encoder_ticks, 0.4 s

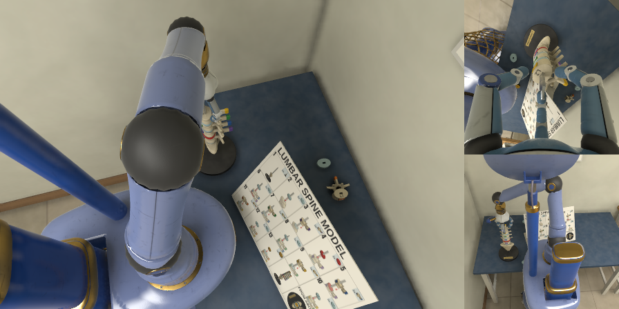R joints -1 16 71 115 -18 62 82, 231 327 297, 2 -1 -100, 100 -3 2, 50, tips 0 -33 147, 28 17 147, -29 17 147. Torso joints 512. Base. Camera 208 -142 1001, 8 41 -91, 97 -25 -3
2041,2225,2861,3353,1839,2749,2983,50,0,-33,147,28,17,147,-29,17,147,512,0,0,2048

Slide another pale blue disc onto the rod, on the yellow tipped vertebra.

2233,2242,2917,3347,1825,2765,2722,56,0,-36,147,31,18,147,-31,18,147,512,0,0,2048
